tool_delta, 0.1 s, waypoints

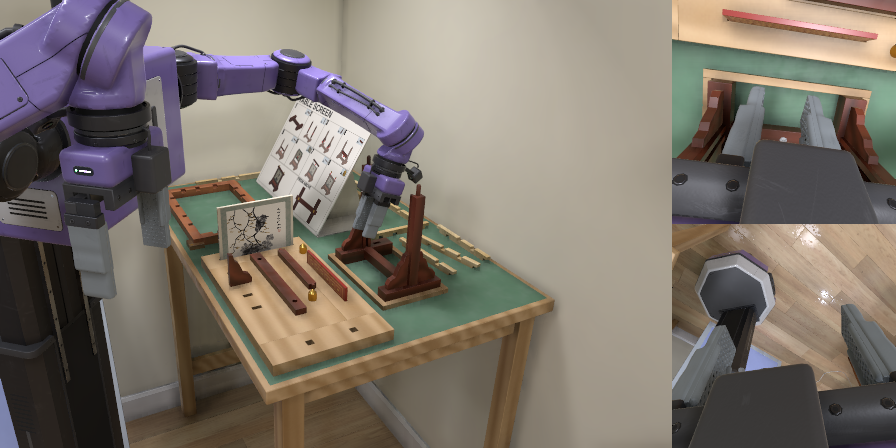R -196 286 520, 0 100 0, -23 0 -97, 94. L 75 539 1130, -30 94 -14, -43 0 90, 34. Base. Camera 653, 1 43 90, 100 -3 0

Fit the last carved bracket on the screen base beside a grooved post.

R500500500 L606493538494501516500 B500500500
